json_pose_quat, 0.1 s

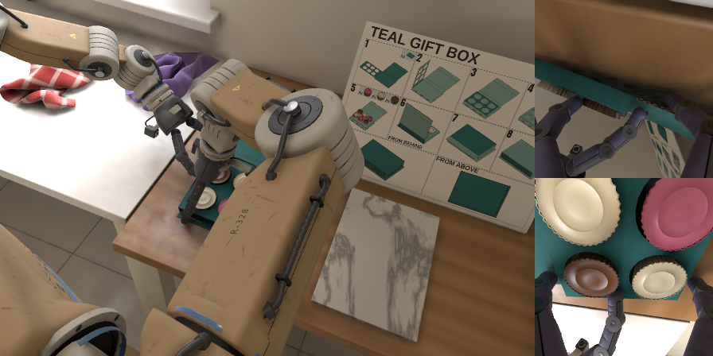R 449 5 26, 8 28 -96, -98 -16 -12, 126, tips 0 -81 142, 0 80 143. L 506 31 29, -4 -80 -60, 94 17 -28, 94, tips 0 55 146, 0 -55 147. Base. Camera 17 -355 710, 58 30 -76, 53 -85 6
{"right": {"position": [0.449, 0.005, 0.026], "rotation": [0.131, -0.759, 0.635, 0.060], "gripper": 0.126, "thumb": [0.000, -0.081, 0.142], "index": [0.000, 0.080, 0.143]}, "left": {"position": [0.506, 0.031, 0.029], "rotation": [0.246, 0.526, 0.722, -0.375], "gripper": 0.094, "thumb": [0.000, 0.055, 0.146], "index": [0.000, -0.055, 0.147]}, "base": [0.000, 0.000, 0.000]}

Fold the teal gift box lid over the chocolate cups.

{"right": {"position": [0.450, 0.005, 0.028]}, "left": {"position": [0.506, 0.030, 0.029], "rotation": [0.244, 0.526, 0.722, -0.377]}}
